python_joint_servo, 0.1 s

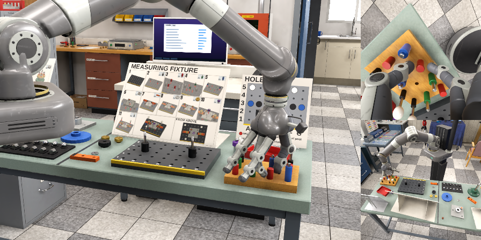R joints -16 62 -44 86 33 62 115, 666 -138 32, 0 0 -100, -100 -7 0, 26, tips 0 -26 176, 30 122 159, 0 24 178, -30 125 157. Torso joints 862. Base. Camera -22 -921 440, 45 86 -26, 89 -46 1
arm.servo_j([-0.272, 1.073, -0.761, 1.505, 0.577, 1.081, 2.007])
arm.gripper.move(0.026)
arm.move_thumb(0.000, -0.026, 0.176)
arm.move_index(0.030, 0.122, 0.159)
arm.move_middle(0.000, 0.024, 0.178)
arm.move_ring(-0.030, 0.125, 0.157)
torso.move(0.862)
base.move(0.000, 0.000, 0.000)

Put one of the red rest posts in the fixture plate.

arm.servo_j([-0.274, 1.073, -0.761, 1.506, 0.578, 1.079, 2.009])
arm.gripper.move(0.016)
arm.move_thumb(0.000, -0.021, 0.176)
arm.move_index(0.030, 0.125, 0.156)
arm.move_middle(0.000, 0.019, 0.178)
